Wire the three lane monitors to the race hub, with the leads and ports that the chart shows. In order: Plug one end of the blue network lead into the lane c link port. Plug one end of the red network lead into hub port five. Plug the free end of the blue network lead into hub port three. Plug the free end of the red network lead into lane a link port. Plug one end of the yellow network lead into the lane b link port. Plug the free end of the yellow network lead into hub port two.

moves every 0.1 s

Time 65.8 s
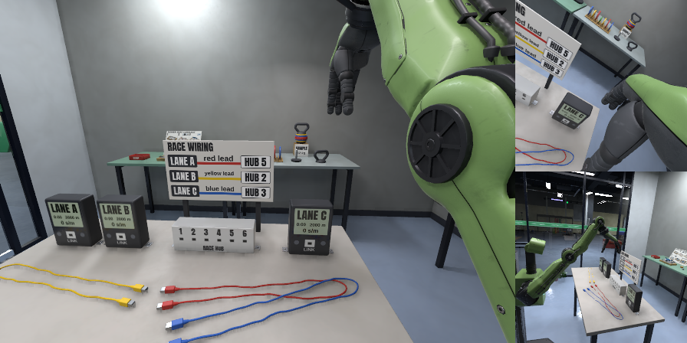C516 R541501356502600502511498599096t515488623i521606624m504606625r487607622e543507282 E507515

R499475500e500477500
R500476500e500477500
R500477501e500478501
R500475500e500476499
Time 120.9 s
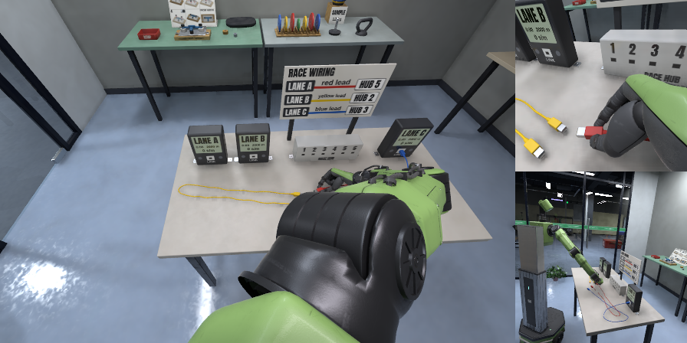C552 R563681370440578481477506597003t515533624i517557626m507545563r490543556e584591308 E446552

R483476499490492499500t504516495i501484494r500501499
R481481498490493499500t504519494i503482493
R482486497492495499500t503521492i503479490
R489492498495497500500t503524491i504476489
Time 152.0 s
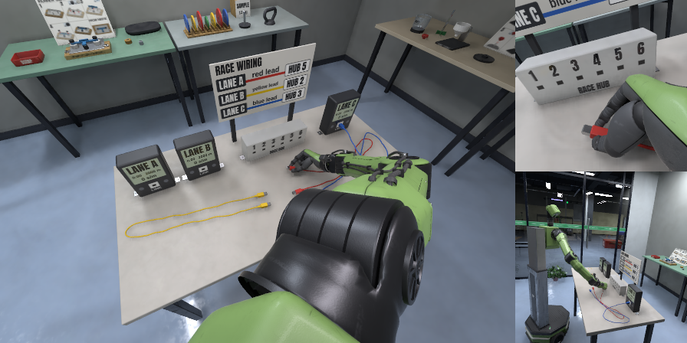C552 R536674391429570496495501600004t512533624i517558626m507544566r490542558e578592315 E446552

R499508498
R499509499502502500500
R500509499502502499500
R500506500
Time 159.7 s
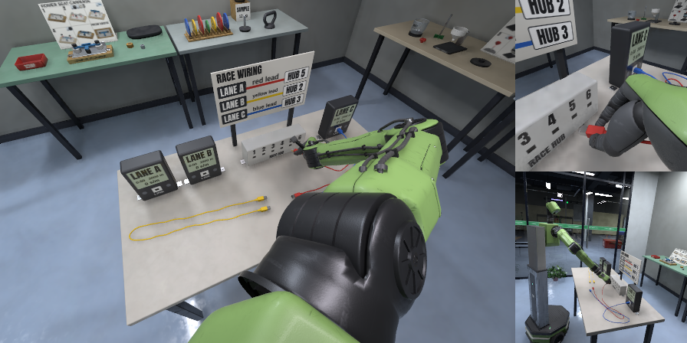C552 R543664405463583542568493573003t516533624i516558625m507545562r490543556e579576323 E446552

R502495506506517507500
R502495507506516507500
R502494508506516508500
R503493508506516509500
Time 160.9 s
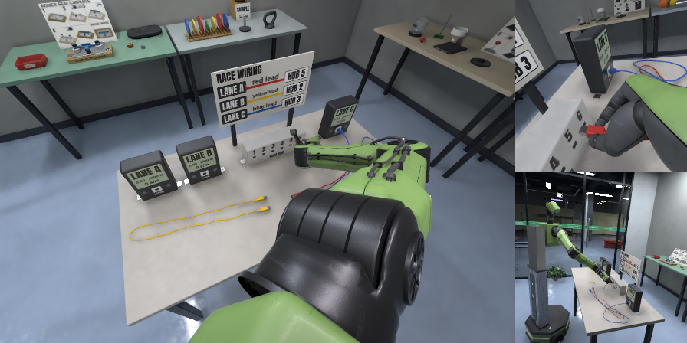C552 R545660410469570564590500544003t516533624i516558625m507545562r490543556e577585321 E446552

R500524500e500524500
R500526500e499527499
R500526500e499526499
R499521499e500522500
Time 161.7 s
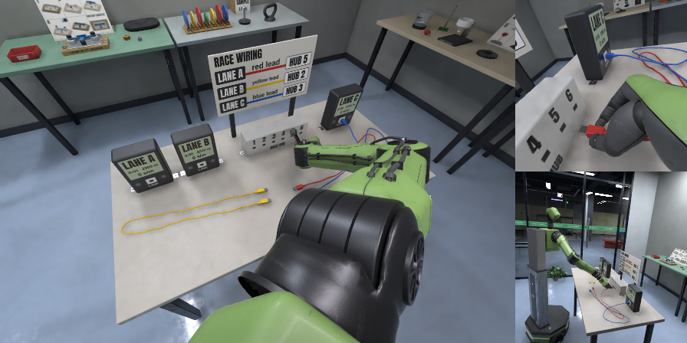C552 R545660410469571564590500544003t516533624i516558625m507545562r490543556e577585321 E446552

R500500499500500500500
hold
R499500500
R498500503
R496501508501501501500
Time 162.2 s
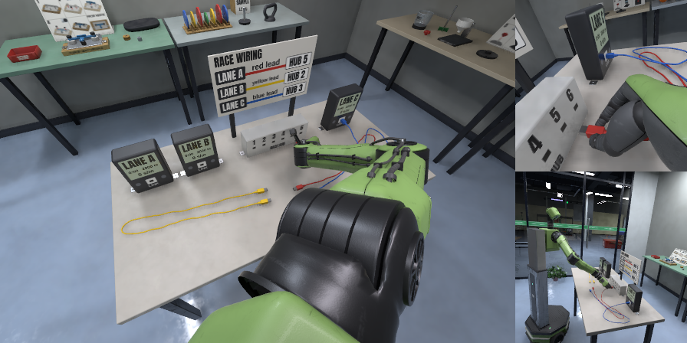C552 R545661411469571564590500544003t516533624i516558625m507545562r490543556e576586321 E446552

R495501512
R495501512501500501500
R495500510
R496499508
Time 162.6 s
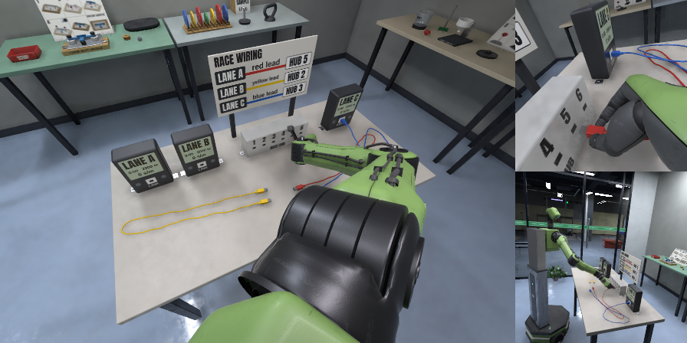C552 R543661416468570564590501543003t516533624i516558625m507545562r490543556e573590320 E446552

R497499506
hold
Rt503512496
hold
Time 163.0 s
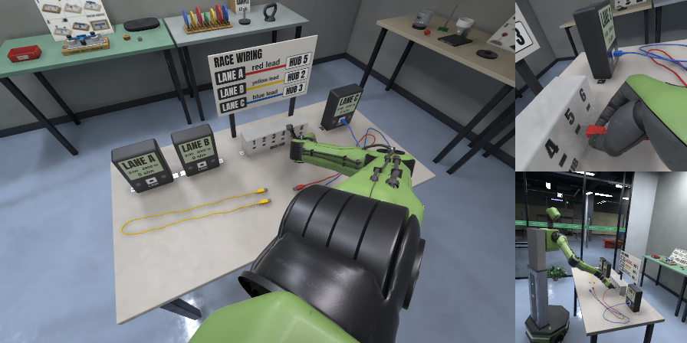C552 R542661417468570564590501543003t517533624i516558625m507545562r490543556e572592320 E446552

hold
hold
R499500501500500499500
R499500502500500498500
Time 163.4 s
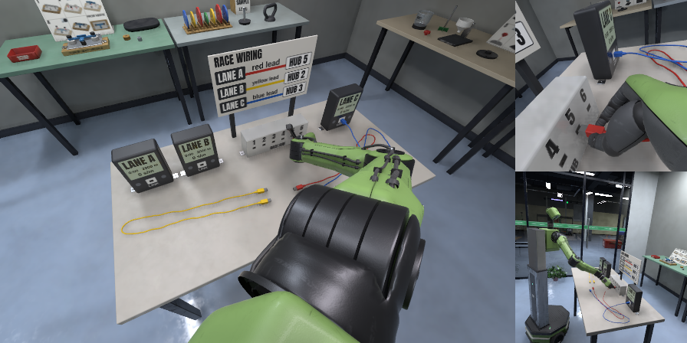C552 R542661417469570564590501543003t518534624i516558625m507545562r490543556e571592321 E446552

R499500503
R498499504
R497500505
R497500505
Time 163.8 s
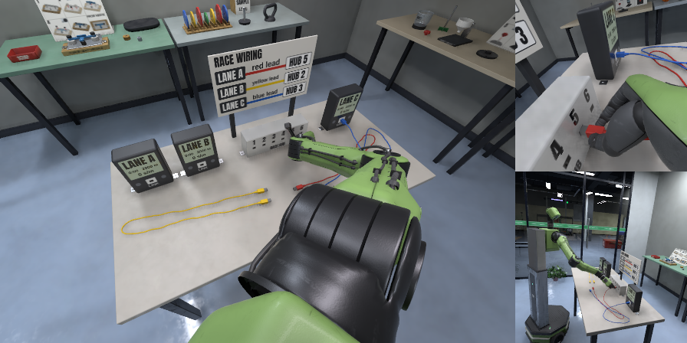C552 R541661419469571564590500543003t517533624i516558625m507545562r490543556e570593321 E446552

hold
Rt502515495i502487495
Rt502518494i503484494
Rt502520493i503481493
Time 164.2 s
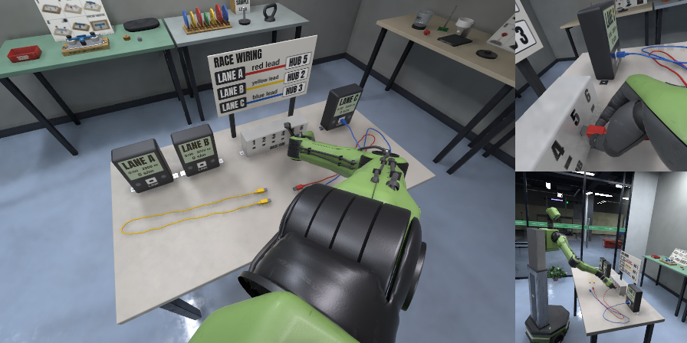C552 R541661419469571564590500543003t516534624i516558625m507545562r490543556e569594321 E446552

Rt503523491i504479491
Rt504526489i505475488
hold
R498500502
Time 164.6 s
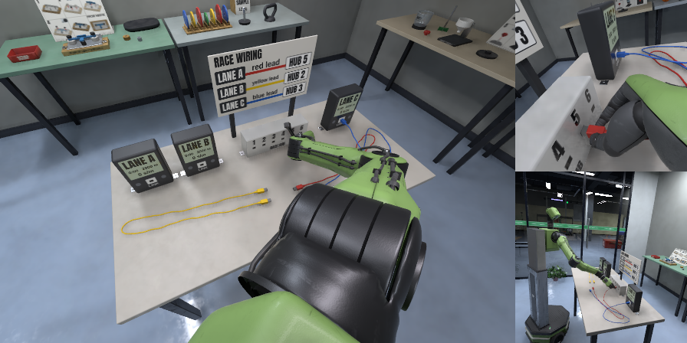C552 R541661419469571564590500543002t516534624i516558625m507545562r490543556e569594321 E446552

R497499504
R495499506500500500500
R494499508
R494500508
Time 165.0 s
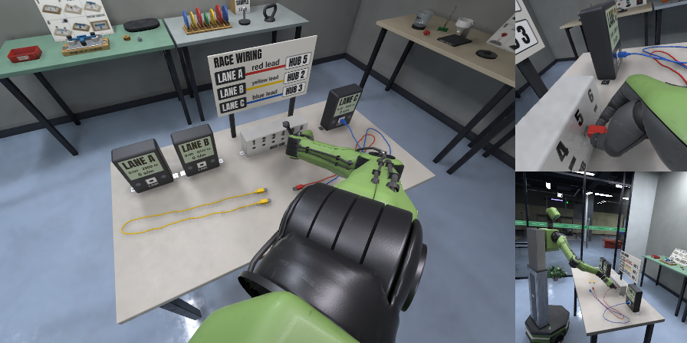C552 R540661421470571564590500543002t515535623i516558625m507545562r490543556e567595322 E446552

R493500509
R493500509
R494500507
hold
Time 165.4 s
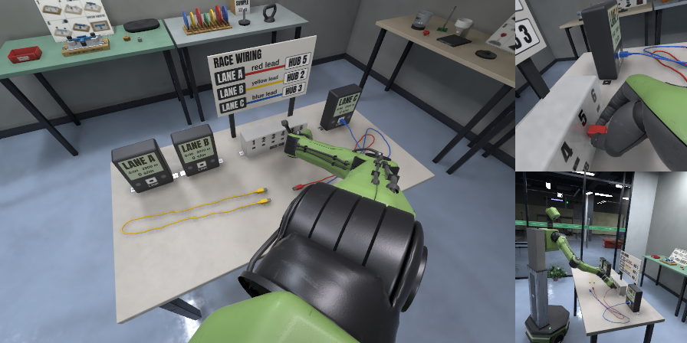C552 R539661423470571564590500543002t514535623i516559625m507545562r490543556e565597322 E446552

R494500506
hold
Rt506524490
R496500505t506519493i504479491
R497500503t506516495i503482493
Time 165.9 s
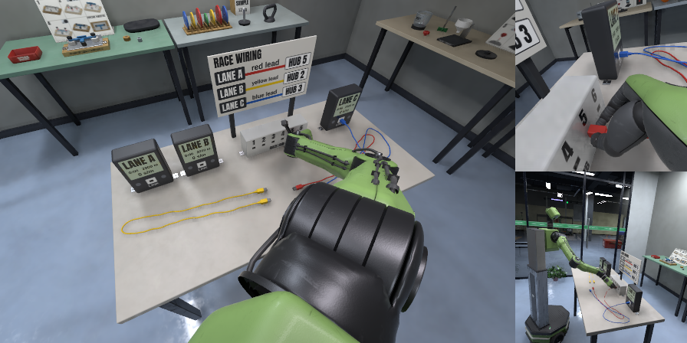C552 R539661422470571564591500542002t515535623i516559625m507545562r490543556e565597322 E446552

R498499502t505513496i502485495
R499499500t504512496i501486495
R500500499t504511497i502488496
R501500498t504510497i502489496
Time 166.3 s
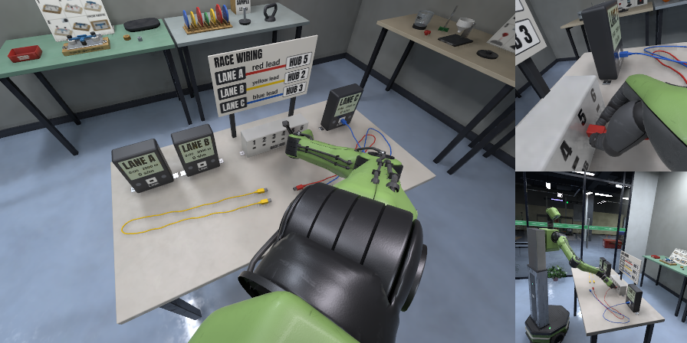C552 R540661421470571564590500543003t517534624i516559625m507545562r490543556e567595321 E446552

R501500497t503509497
R502500498t502507498i501491497
Rt501508497
Rt501509497i501491497
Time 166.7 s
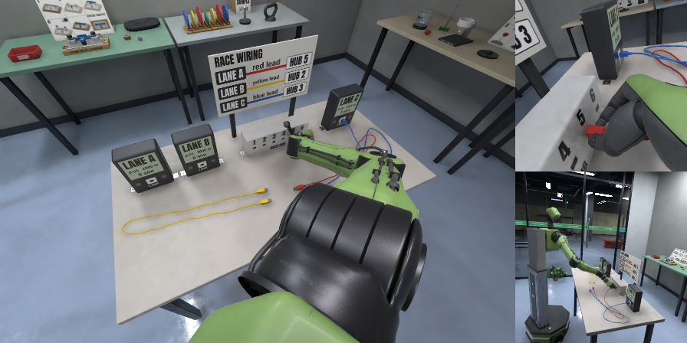C552 R541661421469571564590500543004t518533624i516559625m507545562r490543556e568595321 E446552

R501500498
Rt501505499i501495499
Rt500501500i500499500
R500500498t500499500i500502500
Rt500498500i500503500
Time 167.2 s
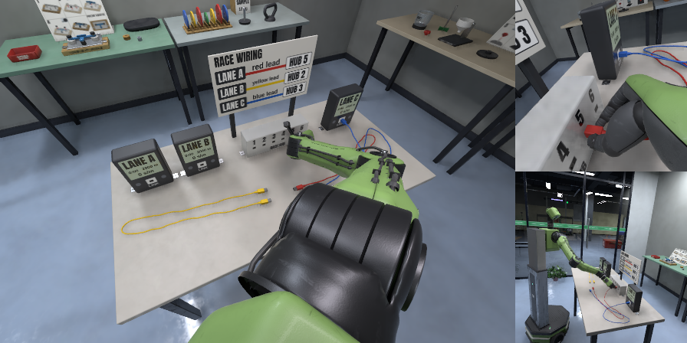C552 R541661421469571564590500543006t518532624i516559625m507545562r490543556e568595321 E446552

Rt500497500i500504500
Rt499493500i499508500m500500502r500499502
Rt498493500i499509500m500500504r500499505
Rt498494500m500499508r500499505
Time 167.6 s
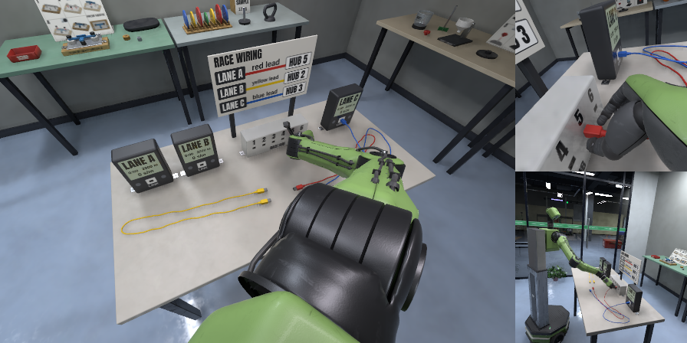C552 R541661420469571564590500543015t517526624i515567625m507545564r490542558e568595321 E446552

Rm500500506r500499505
Rm500500504r500499505
Rt499499500m500500502r500499505
Rm500500502
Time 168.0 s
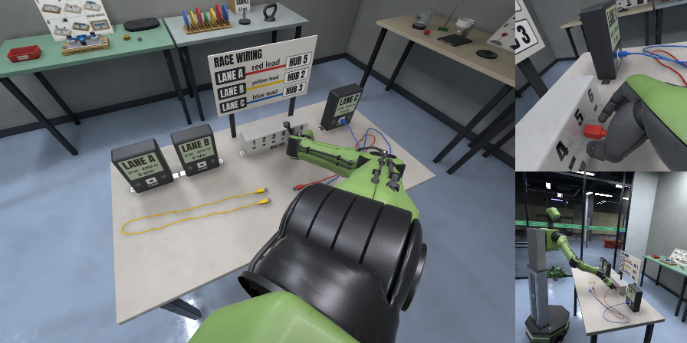C552 R541661420469571564590500543020t516523624i515571625m507544570r490541564e568595321 E446552

R501498498m500500502
R504495494501500499500m500500502
R506493490502500499500m500500502
R506492487
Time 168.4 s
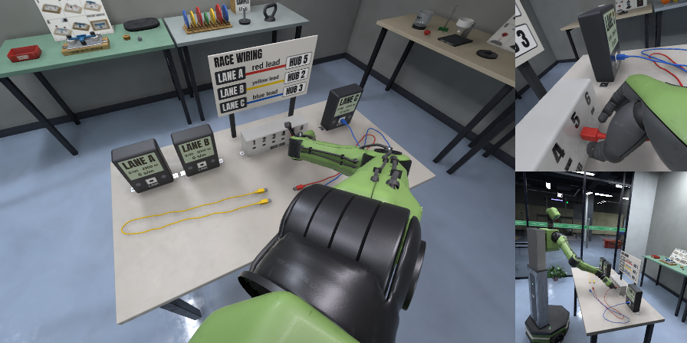C552 R542659418470570565590499543020t515523624i515571625m507544573r490541566e571592321 E446552

R508490487502500498500m500500502
R513488488502501495500
R521488492502501491500
R531490499501502487500
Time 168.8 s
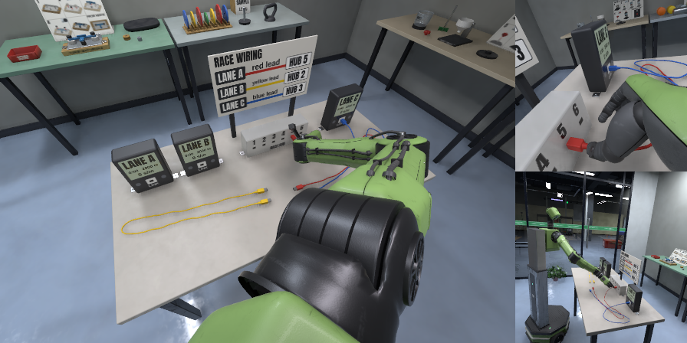C552 R548654414475570567590492542020t515523624i515571625m507544574r490541566e576582323 E446552

R540491507500501484500
R546492512499500482500
R549493515497498482500
R549496516495495484500
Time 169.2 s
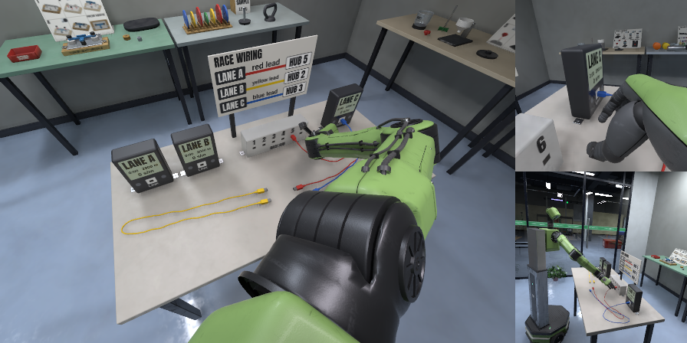C552 R567651418493575566586471543020t515523624i515571625m507544574r490541566e577575325 E446552

R543500514494492488500
R531505511492489493500
R519509508492488498500
R511511505492487502500
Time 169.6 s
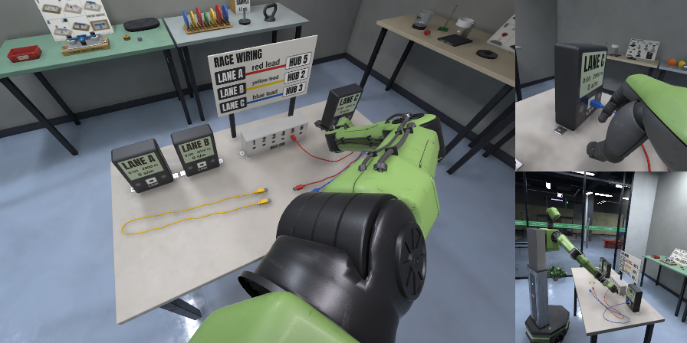C552 R581653423493582556575467558020t515523624i515571625m507544574r490541566e578573326 E446552

R506511502492486504500
R502511499492485505500
R499510496492485505500
R497508494493485506500
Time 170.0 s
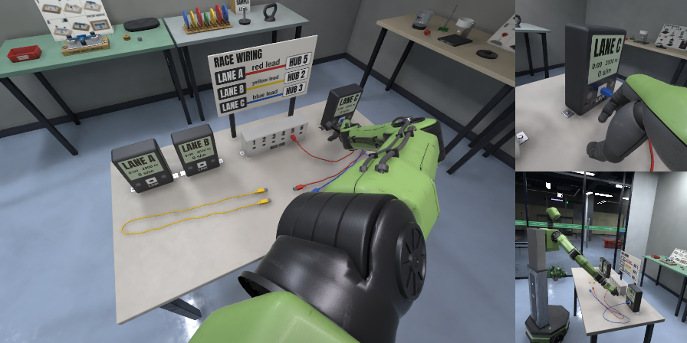C552 R581658423477587543562479575020t515523624i515571625m507544574r490541566e578575324 E446552

R496506492493484506500
R495503490493483506500
R495500489494483505500
R495498487494482505500
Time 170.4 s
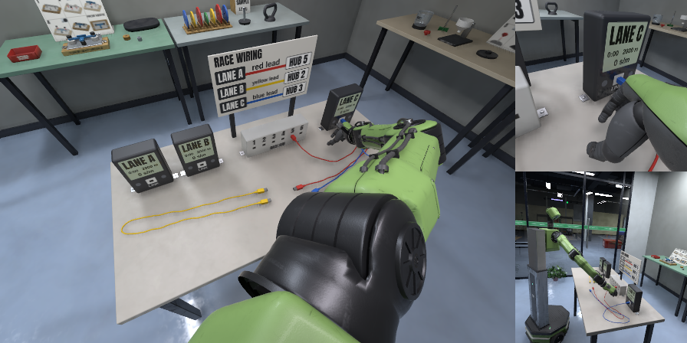C552 R578660418462588527544492589020t515523624i515571625m507544574r490541566e578575324 E446552

R496496485494482505500
R496493484494482504500
R497491483495482503500
R496489482496481503500
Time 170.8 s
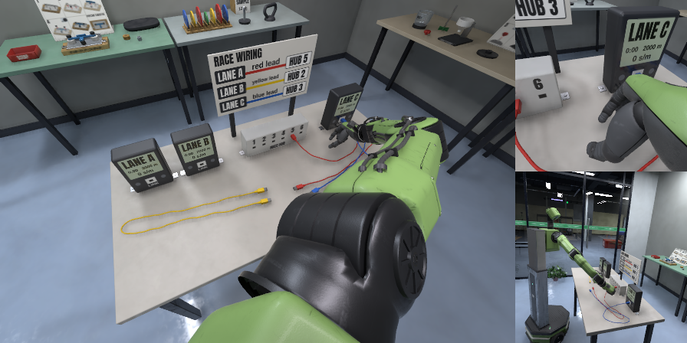C552 R576657411452587509520501598020t515523624i515571625m507544574r490541566e579574324 E446552

R496487481497481502500
R497486482498481501500
R498485482498481501500
R498485483499481500500
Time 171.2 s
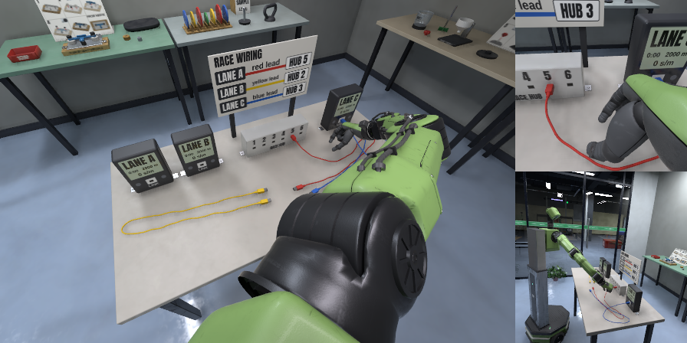C552 R575652403450587493493504600020t515523624i515571625m507544574r490541566e579573325 E446552

R498484484499481500500
R497485483500481499500
R497486483500481499500
R496487483501481499500
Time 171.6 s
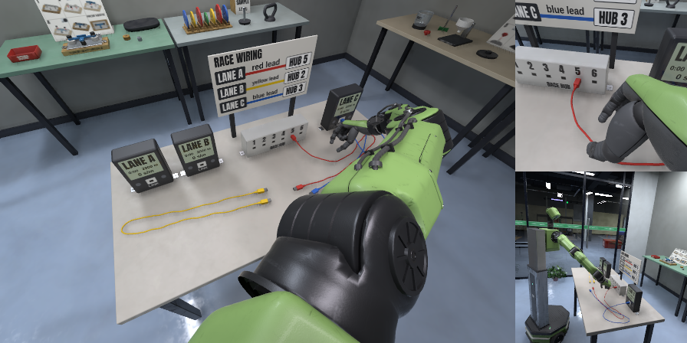C552 R574646396455587480466505594020t515523624i515571625m507544574r490541566e578570326 E446552

R495490482501481500500
R493493480501481501500
R491499476500481503500
R486506471499482506500
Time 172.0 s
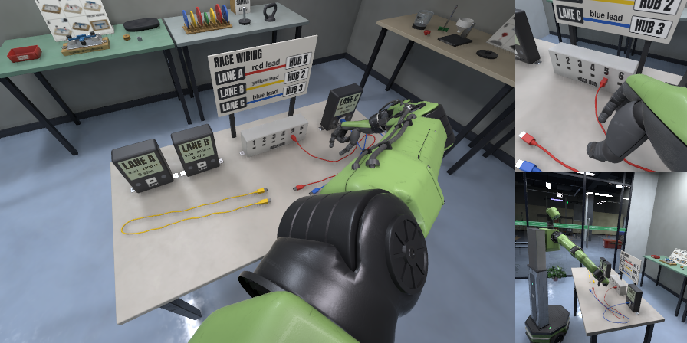C552 R572644387461587470442503582020t515523624i515571625m507544574r490541566e578569327 E446552

R481512466496485508500
R479516464494490510500
R479517466493494511500
R480515469492497510500
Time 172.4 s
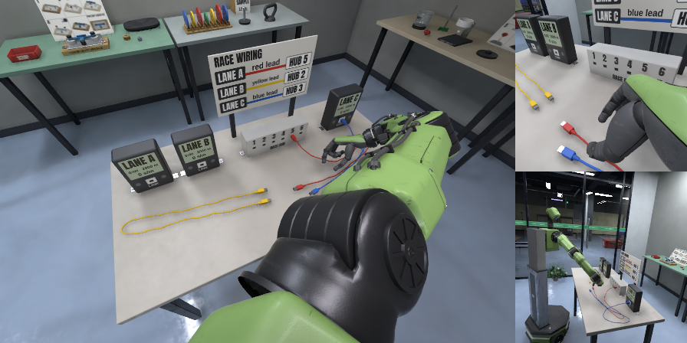C552 R563649372456579458430499571020t515523624i515571625m507544574r490541566e581571323 E446552

R484510477494498507500
R492505488497499504500
R497501497
hold
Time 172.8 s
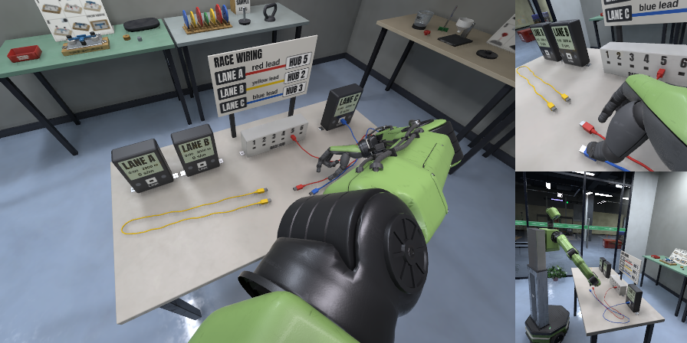C552 R559652366452574453429498570020t515523624i515571625m507544574r490541566e582573321 E446552

hold
hold
R510504504500507500500
R519508507500513500500
R523511507500516500500
